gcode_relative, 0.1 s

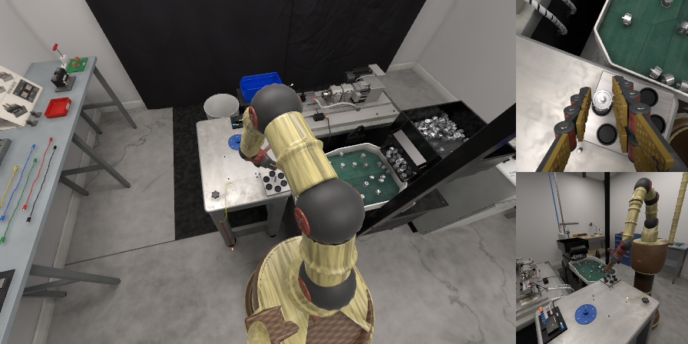R 598 -105 129, 17 -52 -84, -95 -32 0, 26. Base. Camera 44 170 1036, 50 -17 -85, -32 -95 0

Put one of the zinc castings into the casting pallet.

G91 G1 X0.7 Y-0.5 Z-14.4 A0.0 B0.0 C0.0 S0.3
